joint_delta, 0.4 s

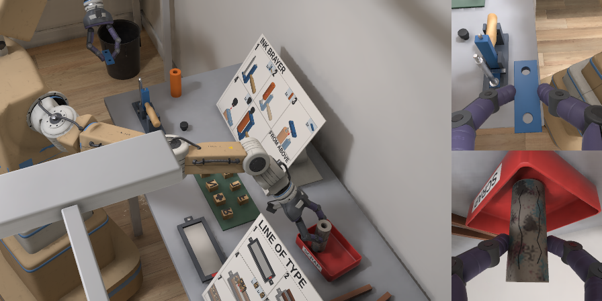R joints 113 71 -123 45 -49 -14 39, 412 -850 78, 29 -64 -71, 91 41 0, 30, tips 0 -23 145, 0 24 146. L joints 138 17 -141 101 10 46 -173, 359 12 186, -25 -66 -71, -94 35 0, 17, tips 0 17 145, 0 -17 146. Torso joints 380. Base. Camera -356 -1225 1266, 49 47 -74, 72 -69 4

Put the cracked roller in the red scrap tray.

R486502502503511502506485t500514495i500478492 L499499500499500501500485t500474488i500537478 B500500500
